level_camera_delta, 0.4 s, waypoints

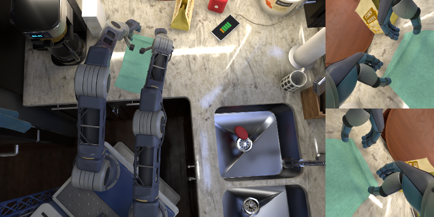R -20 1168 543, 0 100 2, -3 -2 100, 39, tips 12 13 104, 17 65 105, 3 65 105, -11 64 102. L -134 1166 578, 1 100 1, -56 2 -83, 38, tips 12 -14 105, 18 -65 105, 3 -65 105, -10 -66 102. Camera 2110, 0 98 19, 100 0 0

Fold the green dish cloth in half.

R487474457500500500504t500498500i500502500m500503500r500503500 L486473458500500500506t500503500i500498500m500497500r500498500
